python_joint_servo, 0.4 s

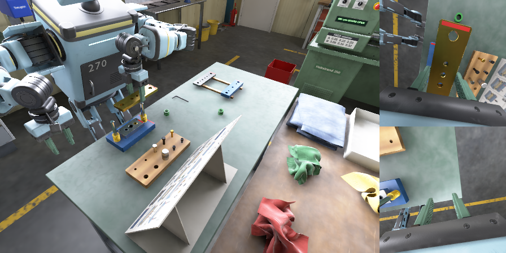R joints 131 78 -108 122 -86 90 39, 384 -383 151, 0 -1 -100, 8 -100 0, 43. L joints 112 4 -81 99 93 -99 9, 380 -60 187, 0 0 -100, 100 6 0, 56. Torso joints 457. Base. Camera 975 -494 660, -44 60 -67, 78 62 4
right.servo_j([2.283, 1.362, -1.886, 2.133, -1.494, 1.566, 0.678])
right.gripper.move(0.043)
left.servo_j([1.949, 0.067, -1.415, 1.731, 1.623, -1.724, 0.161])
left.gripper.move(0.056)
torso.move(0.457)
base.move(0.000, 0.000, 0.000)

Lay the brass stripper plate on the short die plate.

right.servo_j([2.284, 1.362, -1.886, 2.135, -1.493, 1.566, 0.681])
left.servo_j([1.925, -0.076, -1.460, 1.601, 1.573, -1.678, 0.166])
left.gripper.move(0.046)
